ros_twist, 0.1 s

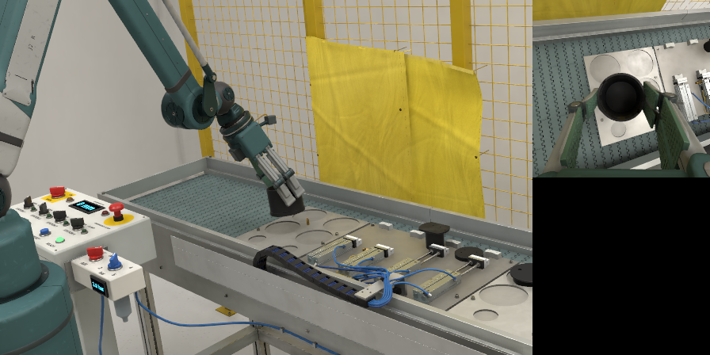R 629 -524 105, 12 -43 -89, -85 -51 13, 90. Camera -1254 -676 753, 95 10 -31, 6 -99 -12

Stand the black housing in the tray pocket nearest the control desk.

twist: {linear: {x: 0.018, y: 0.042, z: -0.114}, angular: {x: 0.00, y: 0.01, z: 0.10}}
gripper: {position: 0.081}
